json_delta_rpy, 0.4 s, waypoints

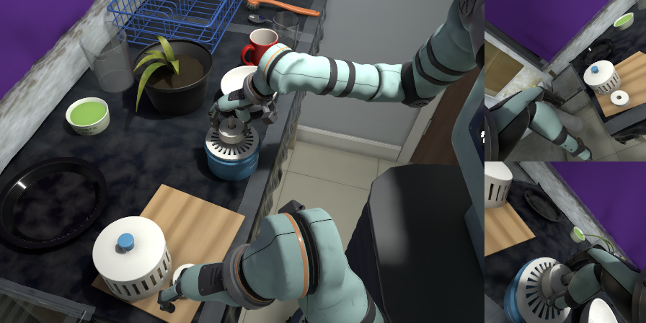R 398 -335 113, 0 0 -100, 97 -26 0, 51, tips 12 8 105, 18 71 106, 4 71 106. L 395 89 242, 0 0 -100, -100 0 0, 81, tips 13 10 103, 18 -89 104, 3 -89 105. Base. Camera 341 273 768, 4 -62 -78, -100 -5 0

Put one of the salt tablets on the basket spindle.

{"right": {"position": {"x": -0.3, "y": 0.5, "z": -15.3}, "rotation": {"roll": 0.0, "pitch": -0.1, "yaw": 0.1}, "grip": 0.45, "thumb": {"thumb_x": 0.7, "thumb_y": 19.0, "thumb_z": -2.0}, "index": {"index_x": -0.7, "index_y": -12.3, "index_z": -1.0}, "middle": {"middle_x": 0.3, "middle_y": -6.7, "middle_z": -1.0}}, "left": {"position": {"x": -0.1, "y": 0.1, "z": 0.0}}}
